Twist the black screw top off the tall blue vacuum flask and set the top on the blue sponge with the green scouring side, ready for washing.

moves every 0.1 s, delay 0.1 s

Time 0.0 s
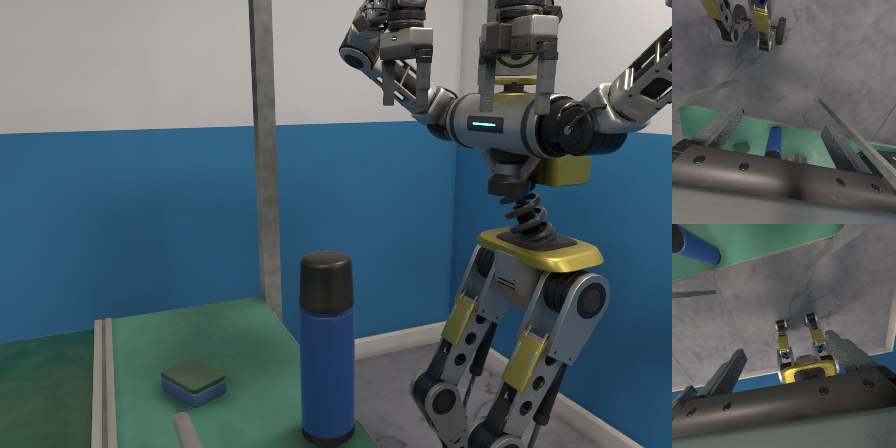C513 R535504506500600500461500592110e518472572 L569506457500600500539500408110e637468439

hold
R500502500 L500502500
R500507500e500507500 L500507500e500507500
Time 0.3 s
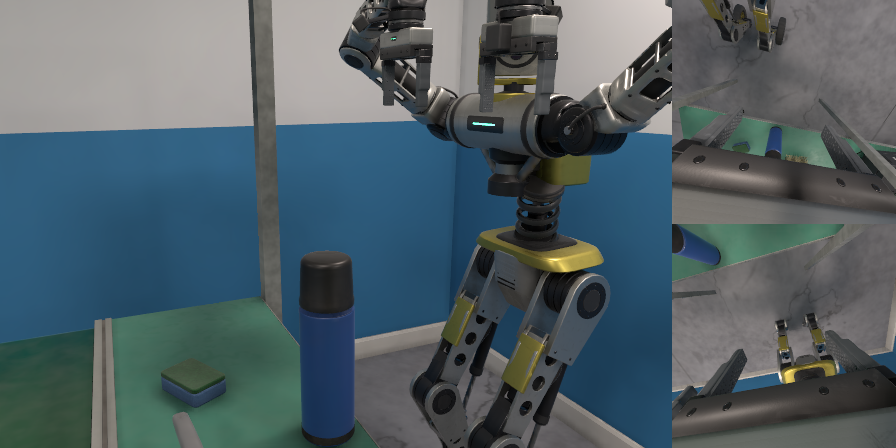C513 R535504506500600500461500592110e518472572 L569506457500600500539500408110e637468439

R500514500e500514500 L500514500e500515500
R500520500e500520500 L500520500e500520500
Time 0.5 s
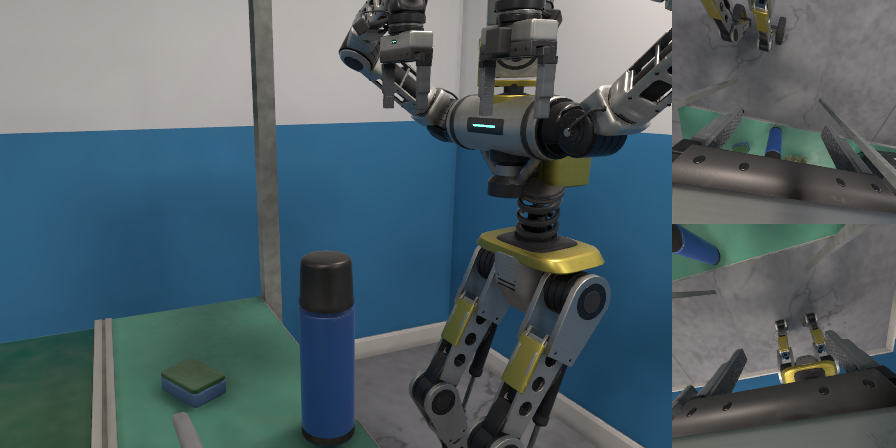C513 R535507506500600500461500592110e518474572 L569508457500600500539500408110e637469439

R500524500e499522500 L500525500e500522499
R500526500e498523500 L500526500e501523498
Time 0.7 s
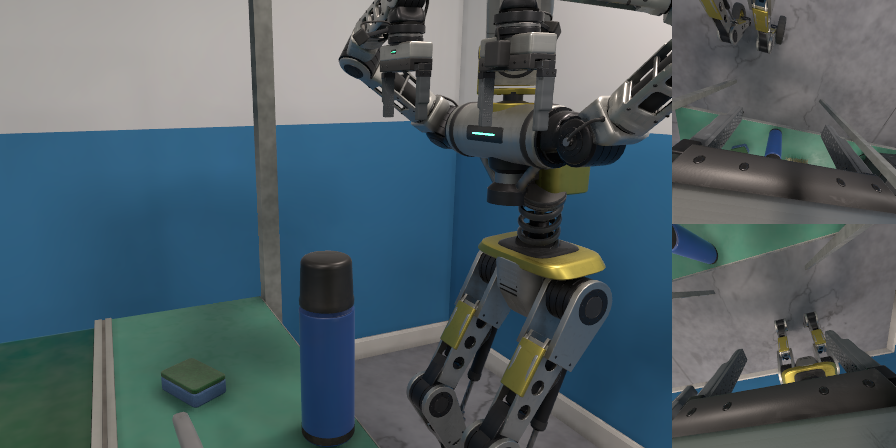C513 R535511506500600500461500592110e518478572 L569513457500600500539500408110e637474439

R500522500e499521500 L500522500e500521499
R500520500e500520500 L500519500e500520500
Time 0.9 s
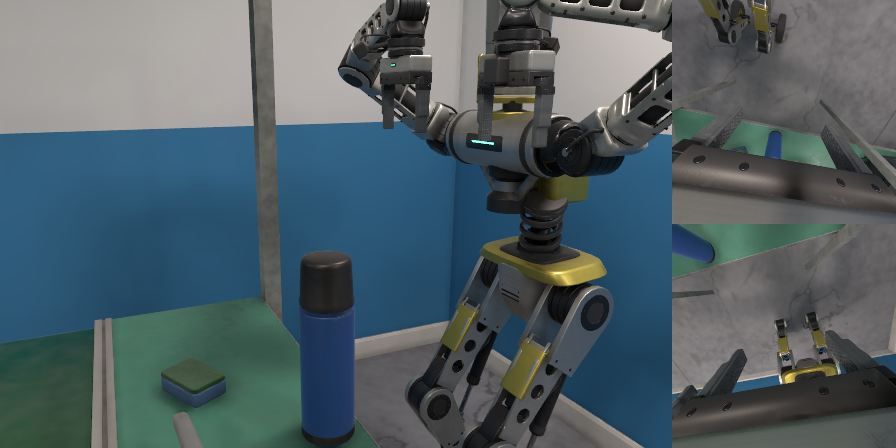C513 R535516506500600500461500592110e518483573 L569517457500600500539500408110e637479438

R500519500e501520500 L500519500e500520501
R500522500e500521500 L500521500e500521500
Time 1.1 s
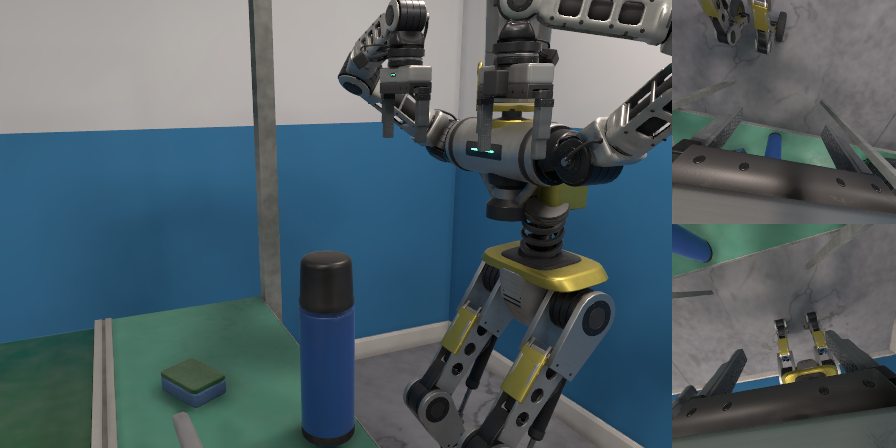C513 R535521506500600500461500592110e517487573 L569523457500600500539500408110e637483438

R500520500e500520500 L500520500e500520500
R500519500e500520500 L500519500e500519500
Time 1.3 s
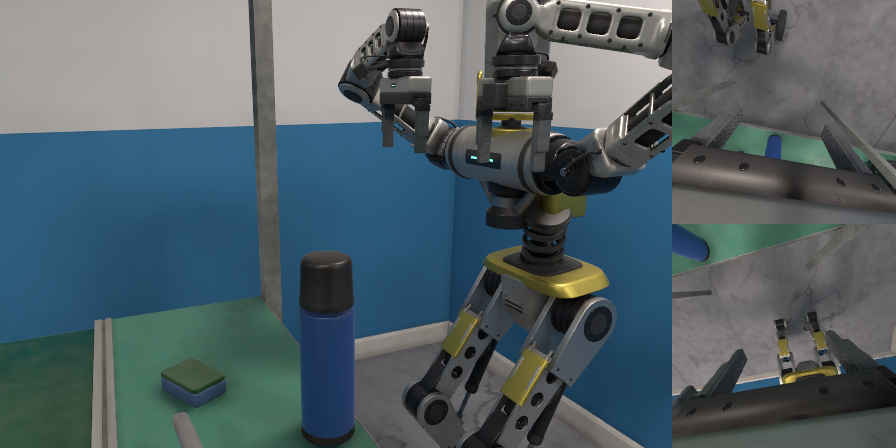C513 R535526506500600500461500592110e518492573 L569527457500600500539500408110e637488439

R500519500e500520500 L500519500e500520500
R500520500e500520500 L500520500e500520500
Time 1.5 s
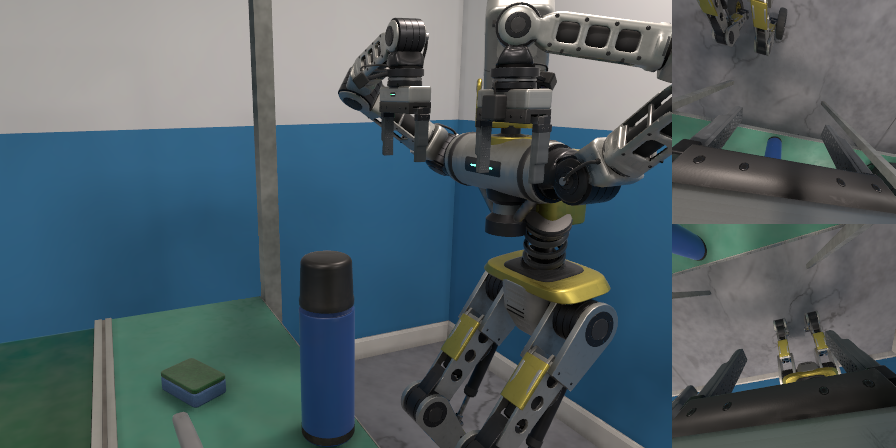C513 R535530506500600500461500592110e518496573 L569531457500600500539500408110e637492439

R500519500e500520500 L500519500e500520500
R500518500e501519500 L500518500e500519501
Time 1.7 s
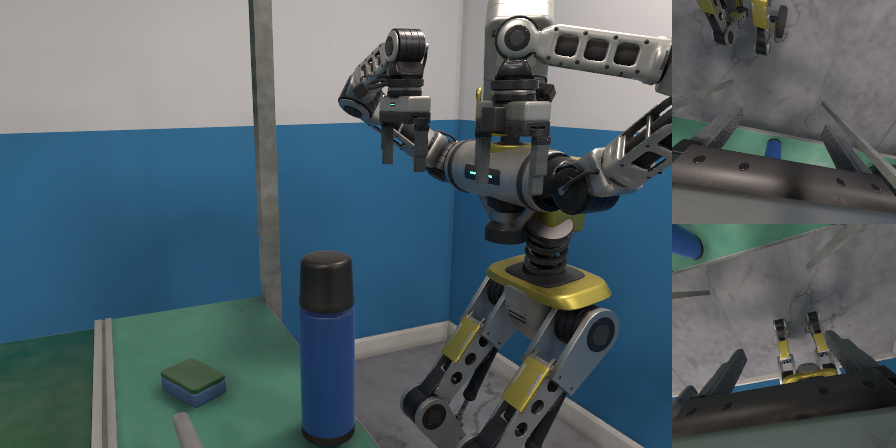C513 R535534506500600500461500592110e517500573 L569536457500600500539500408110e637496438

R500515500e502518500 L500515500e500518502
R500510500e502513499 L500510500e500513502
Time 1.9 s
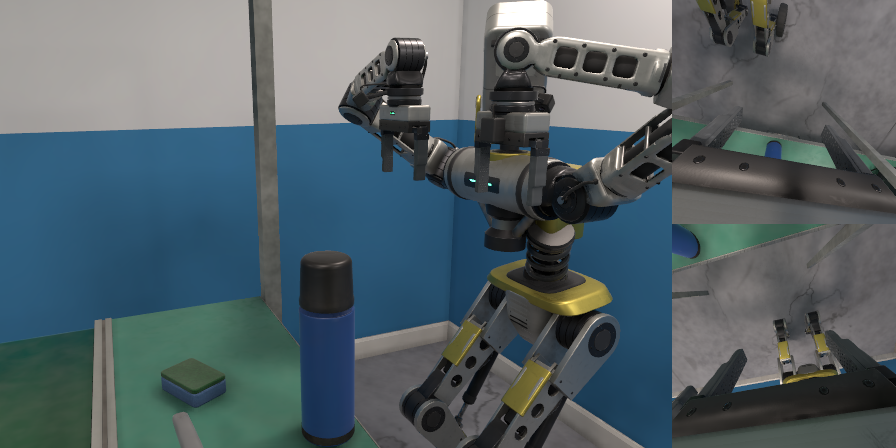C513 R535538506500600500461500592110e518504573 L569539457500600500539500408110e637500439

hold
hold
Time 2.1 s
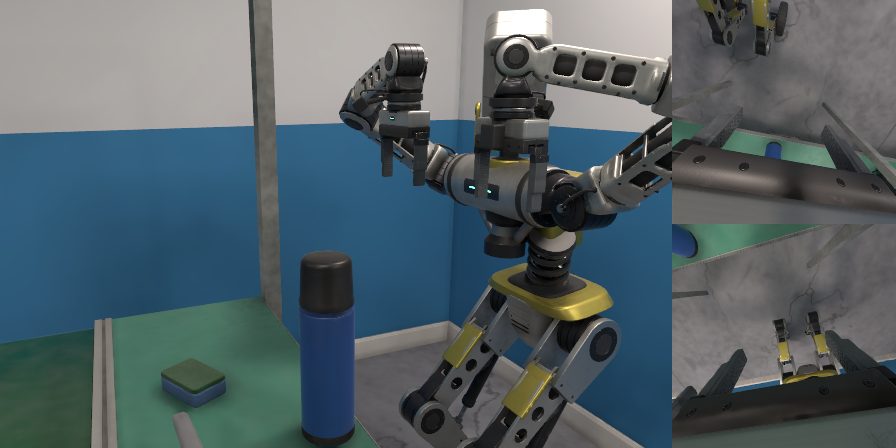C513 R535539506500600500461500592110e518507572 L569541457500600500539500408110e637503439

L500500500
hold
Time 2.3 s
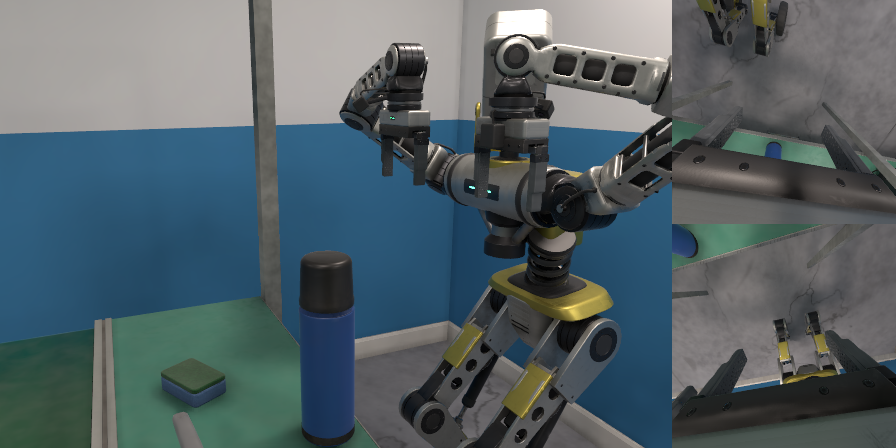C513 R535539506500600500461500592110e518508572 L569541457500600500539500408110e637503439

hold
R500500500 L495512505505494500500
L489525510510487499500
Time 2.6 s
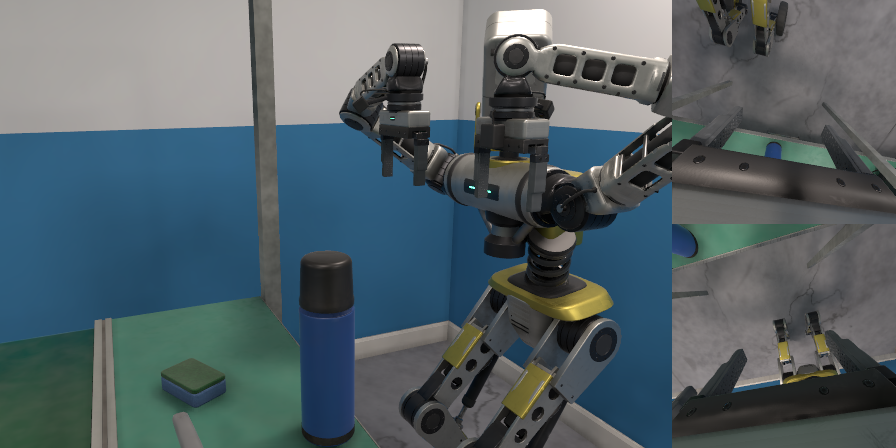C513 R535539506500600500461500592110e518508572 L569541457500600500539500408110e637503439

L484533514513481499500
L483536516515478499500
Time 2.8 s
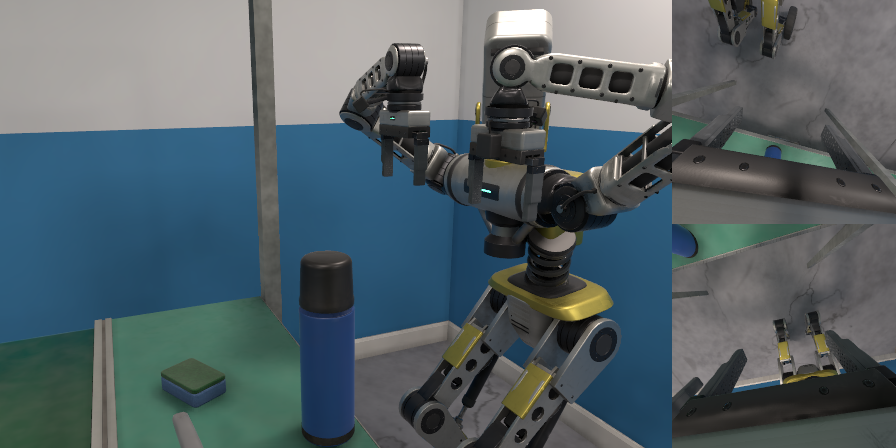C513 R535539506500600500461500592110e518508572 L568544459500600505544504411110e635504438

L483536516516476499500
L482535514516474499500
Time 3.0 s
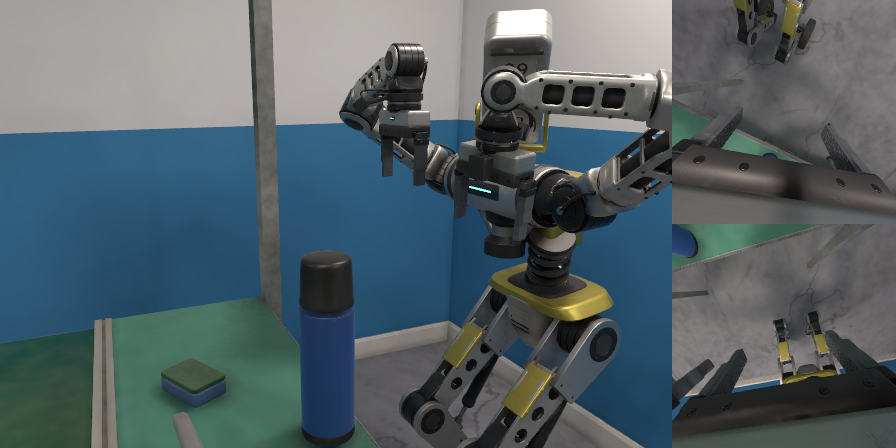C513 R535539506500600500461500592110e518508572 L563553463499598517561514422110e634506436

L482532512516473499500
L483529511516473500500
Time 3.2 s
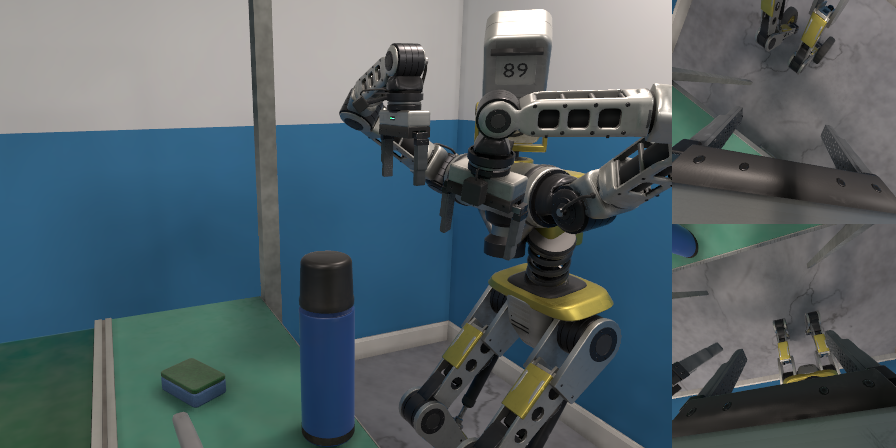C513 R535539506500600500461500592110e518508572 L559561466496596528575522437110e632508434

L483527508515473500500
L482525505515473500500
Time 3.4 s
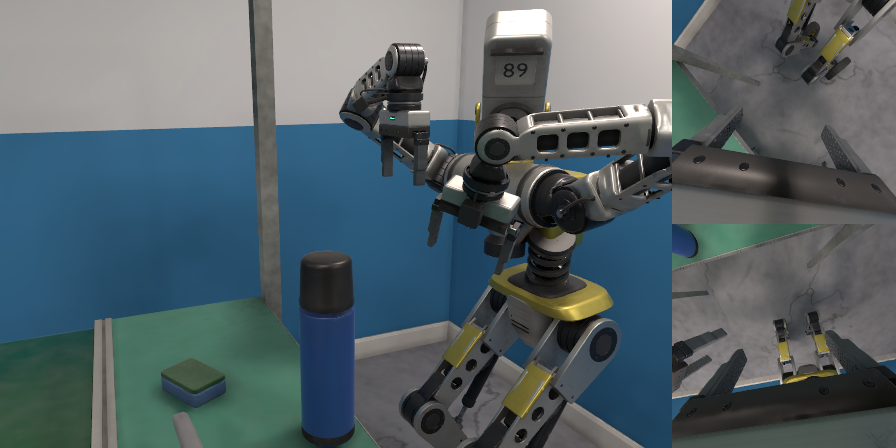C513 R535539506500600500461500592110e518508572 L556567468490592538586528456110e632512432

L482522501515473500500
L483520498514473501500e507516494
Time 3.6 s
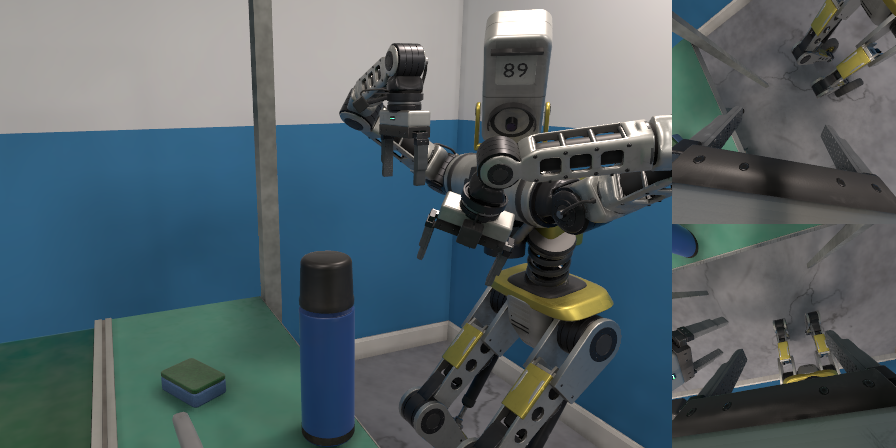C513 R535539506500600500461500592110e518508572 L553572469484589544591530472110e632515430

L483519495514473501500e509517494
L483517492514473502500e510517495
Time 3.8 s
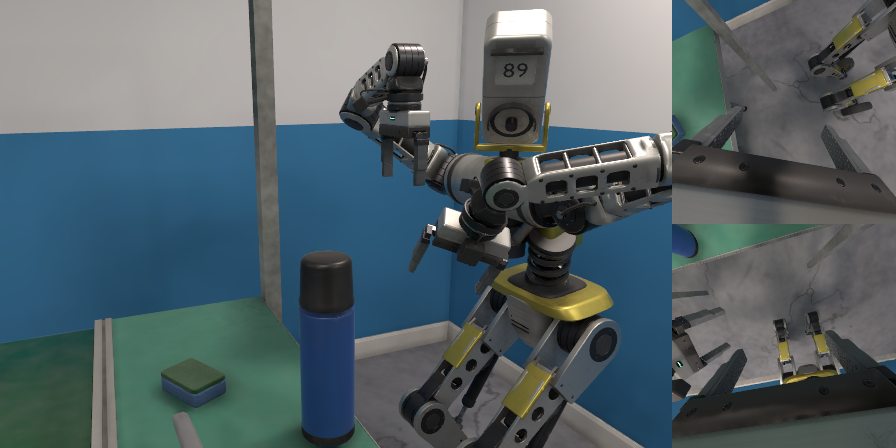C513 R535539506500600500461500592110e518508572 L548577469472582550595532500110e633519428

L484515488514473502500
L485514485514472503500
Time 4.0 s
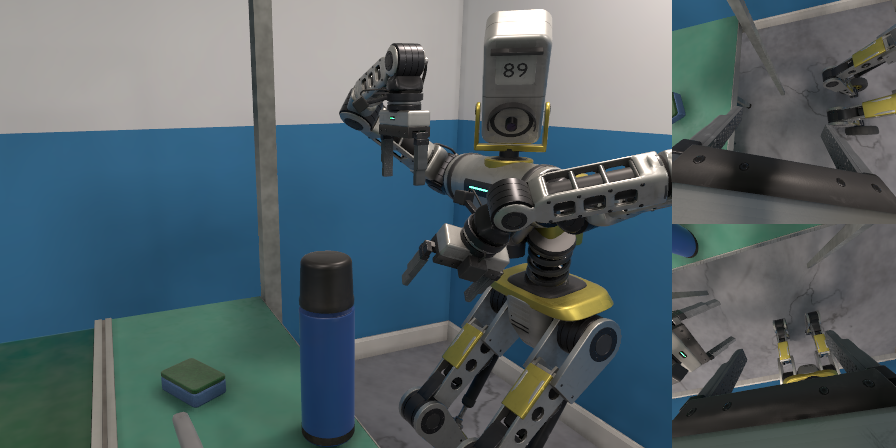C513 R535539506500600500461500592110e518507572 L545581467461576552592532522110e635522427

L485513482514472504500
L487513480513473504500
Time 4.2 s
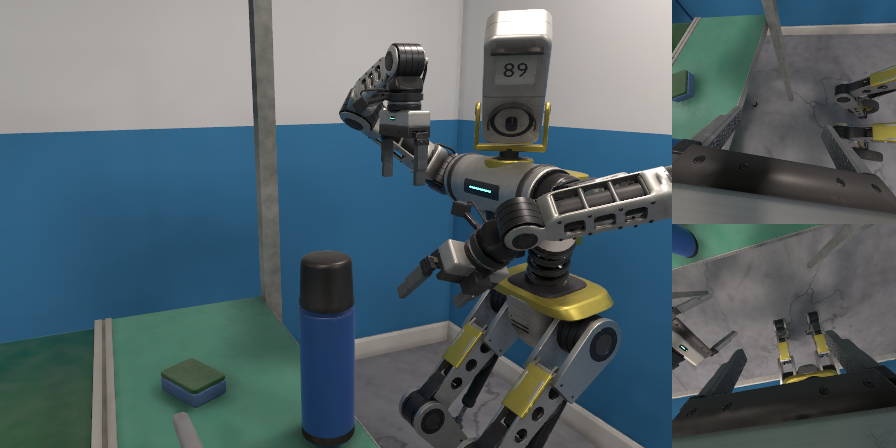C513 R535539506500600500461500592110e518507572 L541584464449570550585530544110e638526427

L488512477513473504500
L490511474513473505500
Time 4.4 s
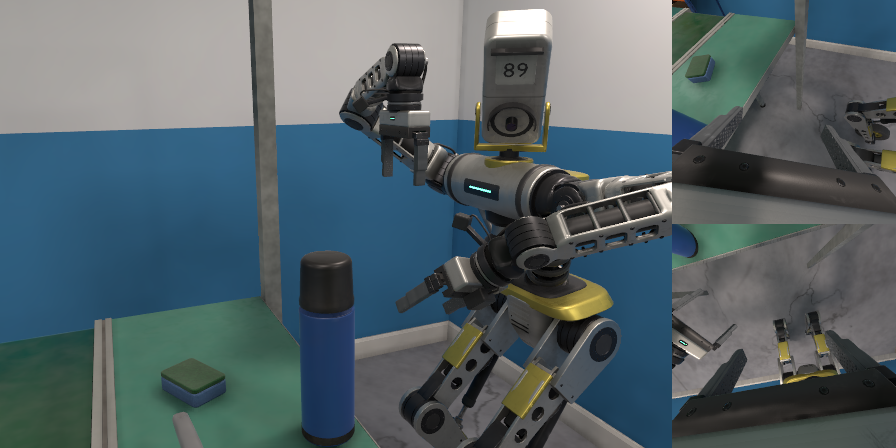C513 R535539506500600500461500592110e518508572 L538587460437563545573527563110e641529426

L491511472513473507500
L492511471513473507500
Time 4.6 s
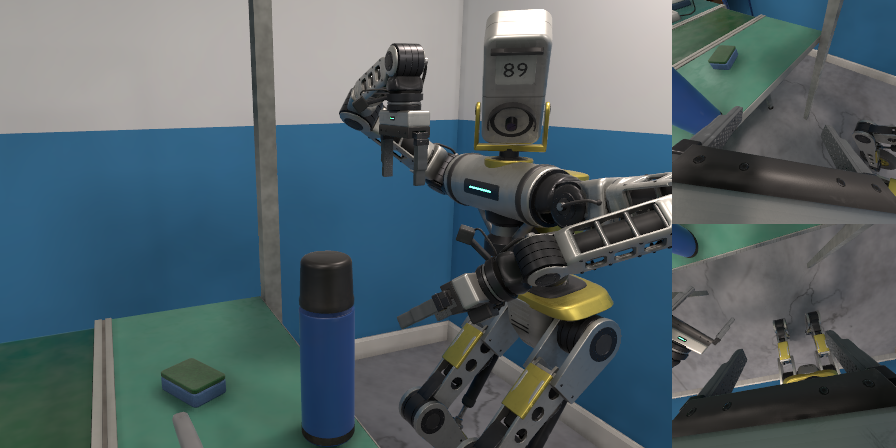C513 R535539506500600500461500592110e518508572 L536589455427557538558522579110e643531427

L492511470512473508500
L492510469511473509500
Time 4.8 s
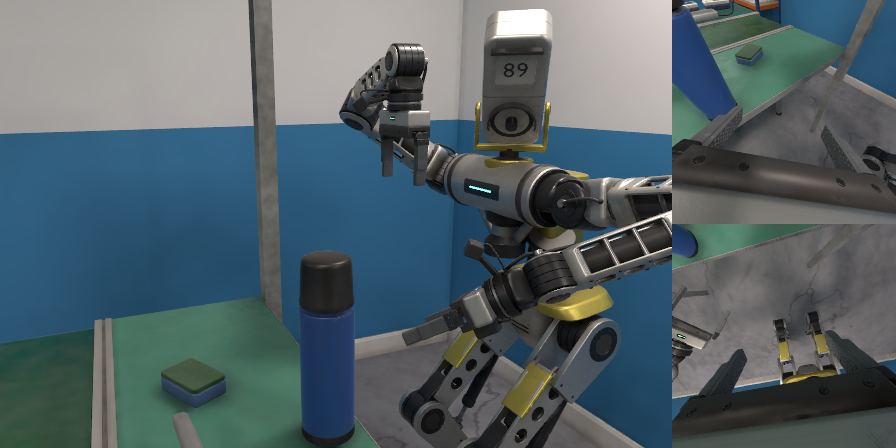C513 R535539506500600500461500592110e518508572 L534592449417549527540516590110e645534427

L490507470510474510500
L488503472509475511500
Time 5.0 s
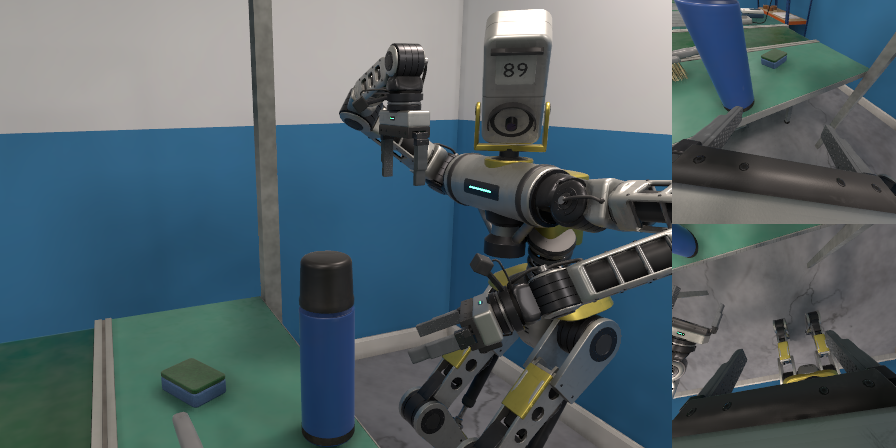C513 R535539506500600500461500592110e518508572 L532594442410542514520510597110e646539426

L485498475506478512500
L484492479503481511500
